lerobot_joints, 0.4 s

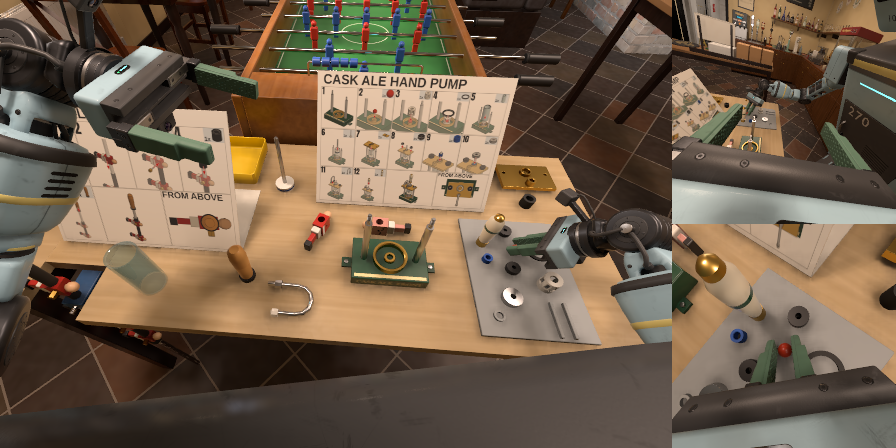R joints 24 39 11 95 -117 76 -46, 478 -439 20, 43 36 -83, 64 -77 0, 21. L joints 75 28 -26 95 -56 84 -49, 469 83 387, -31 -94 -15, -95 31 2, 110. Torso joints 429. Base. Camera 175 -7 581, 58 -6 -81, -10 -100 0
{"right_j1.pos": 23.7, "right_j2.pos": 39.4, "right_j3.pos": 10.7, "right_j4.pos": 95.0, "right_j5.pos": -116.6, "right_j6.pos": 75.9, "right_j7.pos": -45.8, "right_grip.pos": 19, "left_j1.pos": 74.7, "left_j2.pos": 27.7, "left_j3.pos": -25.7, "left_j4.pos": 94.9, "left_j5.pos": -55.6, "left_j6.pos": 84.3, "left_j7.pos": -49.4, "left_grip.pos": 100, "t1.pos": 429.0, "forward.pos": 0.0, "left.pos": 0.0, "turn_left.pos": 0.0}

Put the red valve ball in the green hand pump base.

{"right_j1.pos": 23.4, "right_j2.pos": 39.9, "right_j3.pos": 11.7, "right_j4.pos": 98.1, "right_j5.pos": -116.9, "right_j6.pos": 77.6, "right_j7.pos": -42.5, "right_grip.pos": 9, "left_j1.pos": 74.7, "left_j2.pos": 27.8, "left_j3.pos": -25.7, "left_j4.pos": 95.0, "left_j5.pos": -55.6, "left_j6.pos": 84.3, "left_j7.pos": -49.4, "left_grip.pos": 100, "t1.pos": 428.9, "forward.pos": 0.0, "left.pos": 0.0, "turn_left.pos": 0.0}
